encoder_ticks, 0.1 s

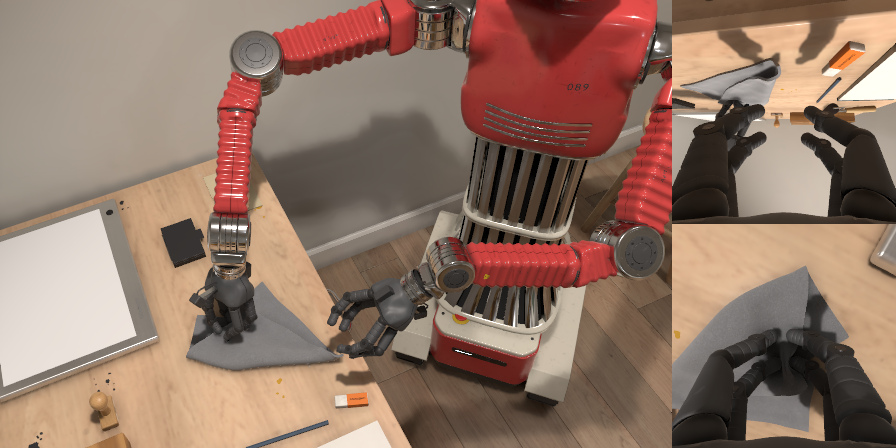R joints 101 55 -118 75 -92 50 -49, 641 -471 646, 25 -6 -97, -31 -95 -3, 9, tips 18 -14 146, 18 11 146, -18 14 147, -18 -11 145. L joints 61 -1 -64 77 31 -47 -76, 628 -227 722, 50 -65 -57, 80 60 1, 43, tips 18 29 147, 18 -29 147, -18 -29 147, -18 29 147. Torso joints 270. Camera 1215 30 1793, -59 -26 -76, -35 93 -4
3196,2676,702,2899,1004,2617,1491,9,18,-14,146,18,11,146,-18,14,147,-18,-11,145,2737,2035,1322,2924,2406,1511,1185,43,18,29,147,18,-29,147,-18,-29,147,-18,29,147,270

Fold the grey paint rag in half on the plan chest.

3195,2674,701,2899,1001,2616,1496,1,18,-10,146,18,6,146,-18,9,147,-18,-10,147,2737,2034,1322,2923,2407,1511,1185,43,18,30,147,18,-30,147,-18,-29,147,-18,30,147,270
